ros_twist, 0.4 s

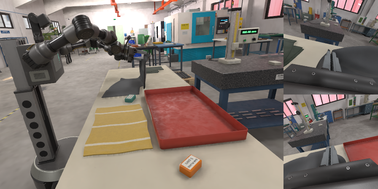R 780 -229 297, 96 -15 -26, -15 -99 0, 3. L 824 137 197, 95 -15 -26, -15 -99 0, 5. Base. Camera 460 -1432 444, 21 91 -35, 97 -25 -7

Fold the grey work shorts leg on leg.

right_twist: {linear: {x: 0.000, y: 0.000, z: 0.000}, angular: {x: 0.00, y: 0.00, z: 0.00}}
right_gripper: {position: 0.002}
left_twist: {linear: {x: 0.000, y: 0.000, z: 0.000}, angular: {x: 0.00, y: 0.00, z: 0.00}}
left_gripper: {position: 0.000}
cmd_vel: {linear: {x: 0.000, y: 0.000}, angular: {z: 0.000}}
